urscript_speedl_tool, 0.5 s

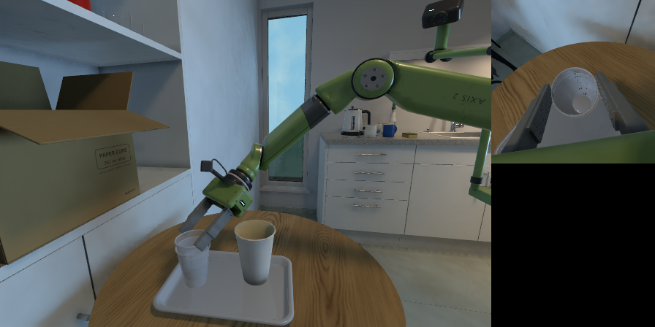R -117 245 417, -63 59 -50, -63 0 78, 62. Camera 1130, -1 22 98, 100 3 0

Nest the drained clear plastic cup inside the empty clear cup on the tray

speedl(in_tool([0.000, 0.001, 0.000, 0.00, 0.00, 0.00]), a=5)
rq_move(49)
